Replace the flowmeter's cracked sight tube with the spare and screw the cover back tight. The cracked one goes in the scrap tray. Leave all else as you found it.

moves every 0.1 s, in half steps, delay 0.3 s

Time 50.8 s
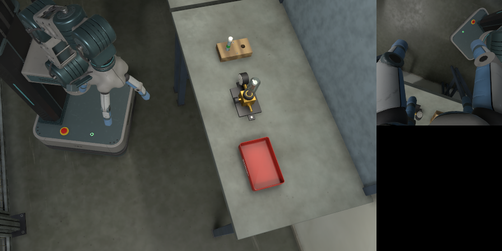C569 R457710355500600500510500600161t500407658i593500658m500593658r407500658e410683395

hold
R500496500
R500482500e500482500
R500466500e498464501
R500454500e500456500
R500446500e506458495
R500448500e505458496
R500456500e500458500
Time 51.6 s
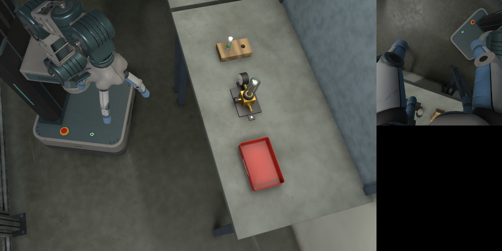C569 R457705355500600500510500599161t500407658i593500658m500593658r407500658e410679395

R500462500e498458501
R500460500e498458501
R500462500e497458503
R500474500e494460505
R500490500e495478504
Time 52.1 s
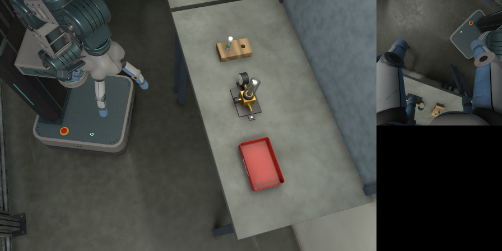C569 R457693355500600500510500599161t500407658i593500658m500593658r407500658e411668395

hold
hold
hold
hold
B501500499
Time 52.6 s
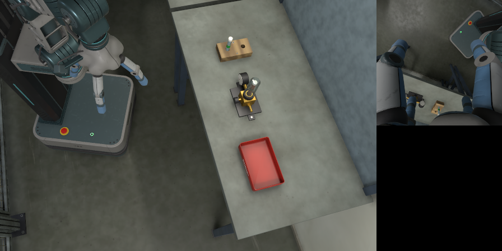C569 R457688355500600500510500599161t500407658i593500658m500593658r407500658e410660395

B504500494
B510500484
B516500473
R502500499 B523499463
B529499453
B534498446
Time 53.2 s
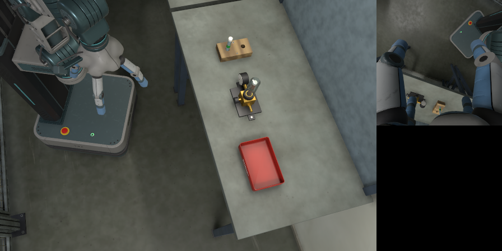C569 R457688353500600500512500599161t500407658i593500658m500593658r407500658e411660394

B539498439
R499500498 B543497434
B546497429
B548497426
B549496424
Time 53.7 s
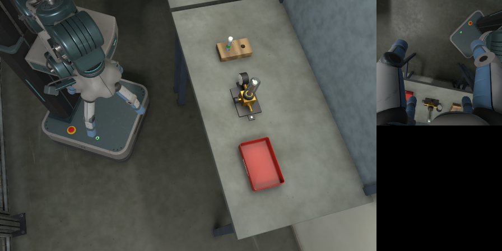C569 R456688336500600500530500595161t500407658i593500658m500593658r407500658e419660385

B550496422
B549496424
B547496427
B545497430
B543497437
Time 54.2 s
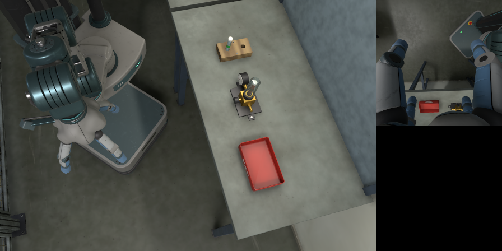C569 R449688310500600500557500582161t500407658i593500658m500593658r407500658e428660367

B539498442
B533498448
B527498456
B522499466
B516499478
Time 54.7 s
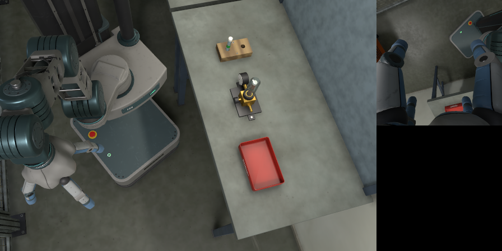C569 R437688288500600500576500565161t500407658i593500658m500593658r407500658e431660350

R503500500 B509499486
hold
hold
hold
hold
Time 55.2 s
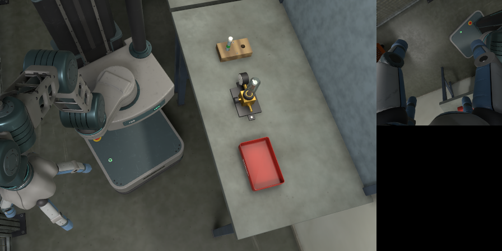C569 R430688280500600500583500555161t500407658i593500658m500593658r407500658e431660342

R517502498500508500500t500502500i498500500m500498500r502500500 B500500500
R540506497500518500500t500512500i488500500m500488500r512500500
R576510492500530500500
R603514493500542500500t500511499i489500499m500489499r511500499
R622516497500552500500t500511499i490500499m500490499r510500499
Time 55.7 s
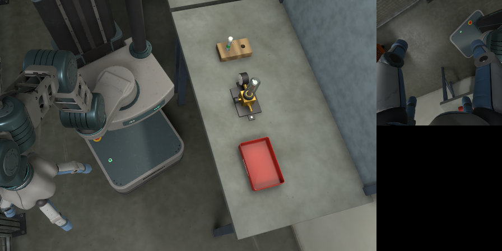C569 R431688280500600500585500553161t500407658i593500658m500593658r407500658e432660342

R627518503500556500500t500512500i489500500m500489500r511500500
R628518510500556500500t500513500i488500500m500488500r512500500
R629518517499554498500t500513500i488500500m500488500r512500500
R627518527500554497500t500512500i488500500m500488500r512500500
R625518534500554497500t500512500i488500500m500488500r512500500
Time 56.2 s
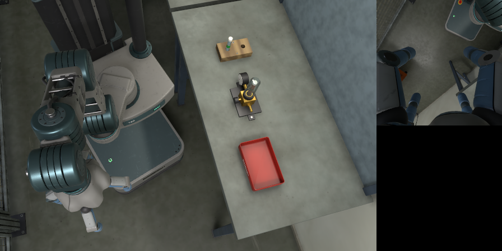C569 R458692279499600500599501515129t500427657i575500657m500575657r425500657e444660342

R622518542500556497500t500512500i488500500m500488500r512500500
R621518548500556497500t500512500i488500500m500488500r512500500
R617518555502554499500t500512500i488500500m500488500r512500500
R614518560500554500500t500505500i488500500m500488500r512500500
R612518567500554500500t500504500i495500500m500495500r505500500
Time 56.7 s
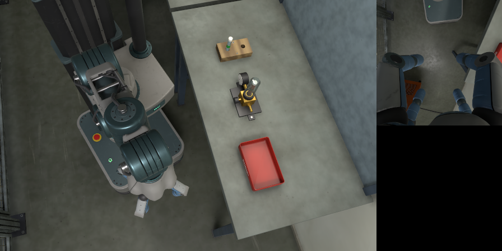C569 R492697287500600500594500465092t500447657i557500658m500557658r443500658e458660344

R607518574500552497500t500502500i495500500m500495500r505500500
R602518581500552497500t500506499i493500498m500493498r507500498
R598516585502554499500t500501500i497500500m500497500r503500500
R593516591502552499500t500505499i491500498m500491498r509500498
R587516597500552497500t500498501i501500501m500501501r499500501
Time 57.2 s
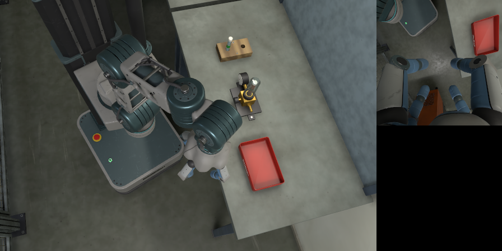C569 R523702304499600500565500424068t500458657i545500658m500545658r455500658e473660350

R580516600499552498500
R575516604500552500500i504500501m500504501r496500501
R571518608502550499500t500499500
R565516614500550497500
R557516617500550497500
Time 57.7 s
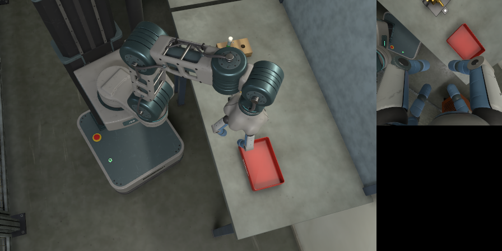C569 R547707330499600499521500402061t500460658i539500657m500539657r461500657e485660360

R552516617502550499500
R542516615500548500500
R534514609500542500500
R524510582502532499500
R513506552500520497500
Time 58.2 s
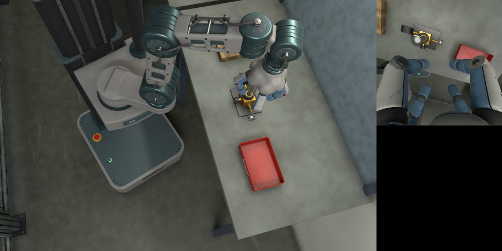C569 R564712360500600500474500403064t500459658i541500658m500541658r459500658e494660372

R504502523499510498500
R501500507
R502500499500500500500
hold
hold
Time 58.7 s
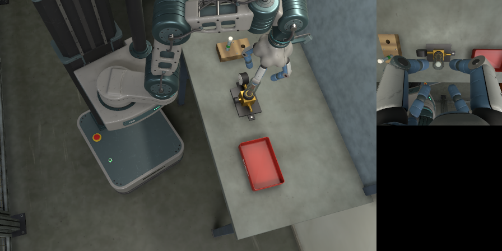C569 R570714380500600500450500413064t500459658i541500658m500541658r459500658e498661381

R498514501500508500500t500505500i495500500m500495500r505500500e496500493
R498530501500520500500
R499548498500534500500t500505500i495500500m500495500r505500500
R497560500500544500500t500503499i495500499m500495499r505500499
R497562500500554500500t500510497i485500495m500485495r515500495
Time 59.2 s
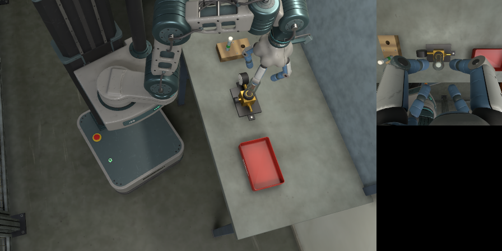C569 R570715380500600500448500415062t500460658i541500658m500541658r459500658e498661380

R497554500500560500500t500504499i495500499m500495499r505500499
R498544501499564498500t500507498i489500497m500489497r511500497
R500536500499566498500t500495502i507500503m500507503r493500503
R500532500500566500500m500507502
R500532500500564500500t500500501i503500502m500505502r495500502e505500524
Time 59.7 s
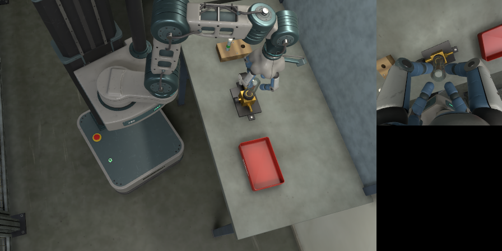C569 R569730380499600500417500445039t500470656i528500655m500528655r472500655e498661382

R500526500499552498500t500505499i492500498m500492498r508500498e508502552
R500518503499538498500t500513495i480500492m500480492r520500492e510504566
R498508501499520498500t500504501i496500501m500497501r504500501e507504544
Ri505500502m500505502r495500502e502500517
Rt500501500i494500498m500494498r507500498
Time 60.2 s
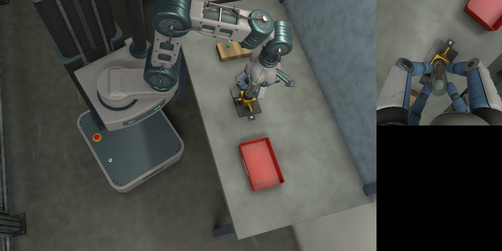C569 R569739379500600500400500500043t500469657i530500657m500531657r469500657e499661389

Rt500511494i480500490m500479490r521500490
Rt500518491i471500485m500471485r530500485
R500498500500500500500t500514493i476500488m500475488r526500487
Rt500515493i475500487m500474487r527500486
Rt500517492i471500484m500471484r531500483
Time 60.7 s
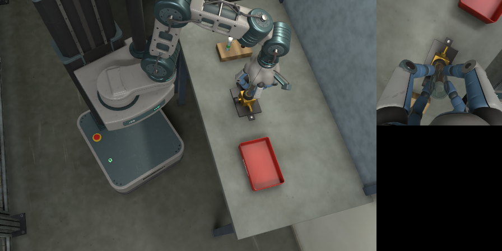C569 R569740380500600500400500509031t500476656i523500655m500525656r474500656e500661395

Rt500519490i468500481m500467481r534500480
Rt500520489i467500479m500466479r535500478
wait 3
R500496500
hold
hold
R500496500500472500500
R500494500500442500500
R501494502500416500500
R501494502502396499500
R500494500502388499500
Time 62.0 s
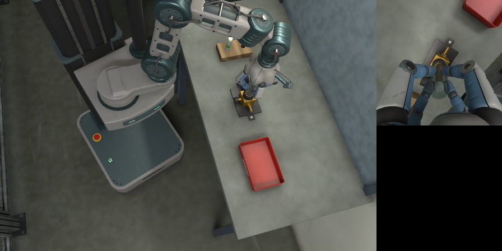C569 R569740380499600500400499495029t500477655i522500656m500524656r475500656e500661394

R500492500502386499500
R498492501500386500500
R498492501500386500500
R498492501500388500500t500519490i467500479
R498492501502388499500
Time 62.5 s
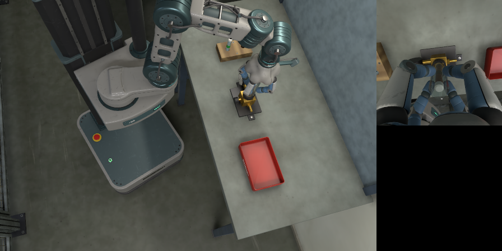C569 R569740380500600500448500414029t500477655i522500656m500524656r475500656e499661390

R497492500503386500500
R497492500501386502500
R497492500500388500500
R497492500500388500500
R496492498500388500500
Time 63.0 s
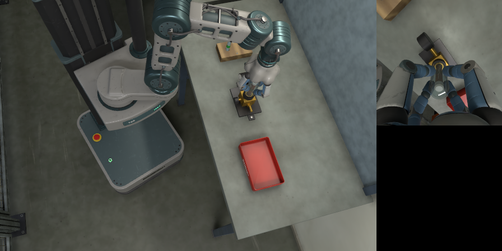C569 R569740380500600500550500413029t500477655i522500656m500524656r475500656e498661385

R497492497501388502500e500500484
R497492497501388502500
R497492497500388500500
R497492497500386500500
R497492497500388500500
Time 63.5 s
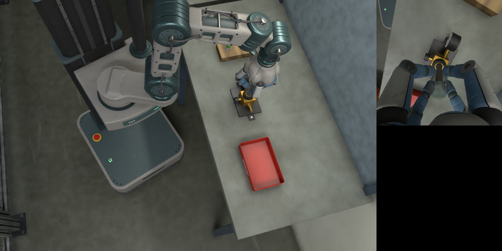C569 R569740380500600500600500500029t500477655i522500656m500524656r475500656e498661379

R500492497500388500500
R500492497500388500500
R500492497500388500500
R500492497499388498500
R500492497499386498500
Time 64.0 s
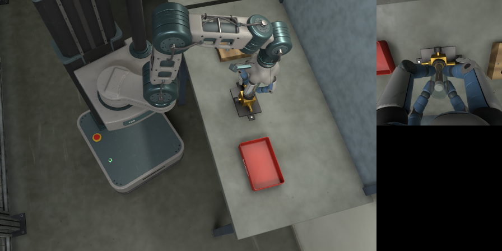C569 R569740380500600500549500587029t500477655i523500656m500524656r475500656e498661374

R502492499500386500500t500518491i466500478m500465478r535500478
R502492499500388500500
R502492499499388498500
R502492499500388497500
R502492499502392499500
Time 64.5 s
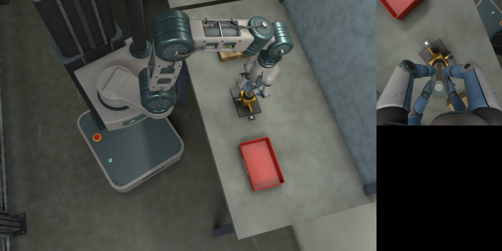C569 R569740380499600500448499586029t500477655i522500656m500524656r475500656e499661369

R502492499500406500500
R502492499500428500500
R500492500500460497500
hold
R500492500500498500500
